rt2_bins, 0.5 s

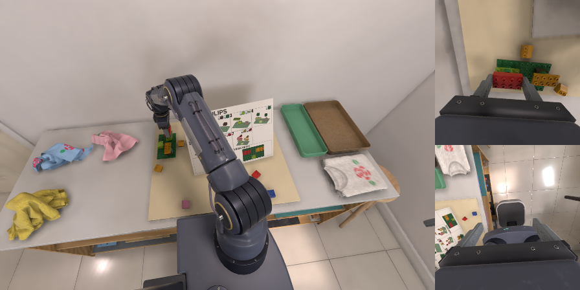R 375 32 485, 0 0 -100, 0 -100 0, 110. L -192 720 85, -1 0 -100, -2 -100 0, 62. Base. Head 82 55. Camera -20 74 832, 8 57 -82, 99 -14 0

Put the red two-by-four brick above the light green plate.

0 128 128 128 128 128 128 0 127 129 124 128 128 128 133 128 128 128 128 128
